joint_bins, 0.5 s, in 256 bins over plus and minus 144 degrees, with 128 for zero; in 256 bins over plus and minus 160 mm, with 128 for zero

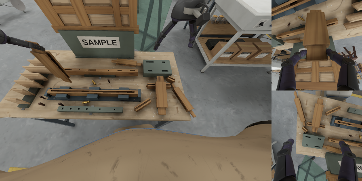R joints 136 18 -113 89 -84 40 64, 426 -205 335, 0 0 -100, 0 100 0, 126, tips 0 -74 146, 0 74 147. L joints 126 65 -102 103 -70 7 19, 512 377 319, 54 -23 -81, 38 92 -1, 53, tips 0 35 146, 0 -35 146. Torso joints 480. Base. Camera 112 -6 572, 47 -7 -88, -13 -99 0

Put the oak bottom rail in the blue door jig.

128 128 128 128 128 128 128 255 128 128 128 128 128 128 128 128 128 128 128 128 128 77 128 128 128 128 128 128 128 120 124 137
